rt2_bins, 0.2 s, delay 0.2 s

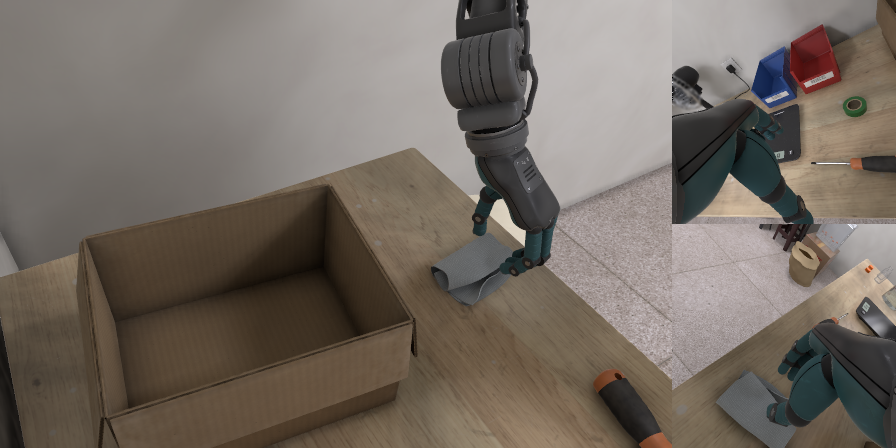R 313 -380 70, -2 -18 -98, 7 98 -18, 40, tips 15 20 124, 21 75 125, 4 75 126, -12 75 122. L 385 -54 224, 0 0 -100, -100 0 0, 96, tips 15 12 123, 21 -106 124, 4 -106 125, -13 -107 122. Base. Camera 844 -250 554, -59 -42 -68, -62 78 5

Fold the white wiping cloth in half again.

0 127 126 129 138 127 128 148 128 128 128 128 128 128 128 128 128 128 128 128 128 128 128 128 128 128 0 128 128 128 128 128 128 128 128 128 128 128 128 128 128 128
